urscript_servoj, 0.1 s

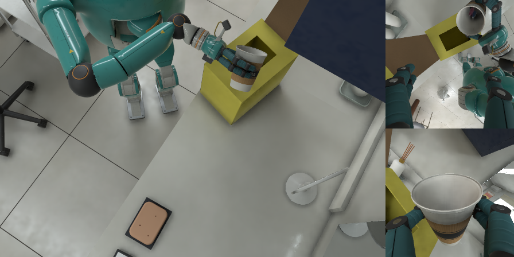R joints 114 18 -69 109 13 -69 127, 430 280 330, 68 73 -8, 52 -40 75, 61, tips 0 -42 146, 12 36 146, -12 35 147. L joints 169 4 93 90 -147 -115 15, 274 344 485, 0 0 -100, 0 -100 0, 126, tips 0 75 145, 12 -74 147, -12 -74 147. Torso joints 447. Camera 833 -18 1277, -27 10 -96, 22 97 4
servoj([1.9916, 0.3172, -1.2088, 1.9111, 0.2316, -1.2068, 2.2187]) # right
rq_move(132) # right
set_thumb([0.000, -0.042, 0.146]) # right
set_index([0.012, 0.036, 0.146]) # right
set_middle([-0.012, 0.035, 0.147]) # right
servoj([2.9494, 0.0771, 1.6281, 1.5772, -2.5713, -2.0111, 0.2617]) # left
rq_move(0) # left
set_thumb([0.000, 0.075, 0.145]) # left
set_index([0.012, -0.074, 0.147]) # left
set_middle([-0.012, -0.074, 0.147]) # left
set_torso([0.447])

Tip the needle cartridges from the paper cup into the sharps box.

servoj([2.0231, 0.3132, -1.2482, 1.9056, 0.2168, -1.2222, 2.1588]) # right
rq_move(163) # right
set_thumb([0.000, -0.040, 0.146]) # right
set_index([0.012, 0.034, 0.146]) # right
set_middle([-0.012, 0.032, 0.146]) # right
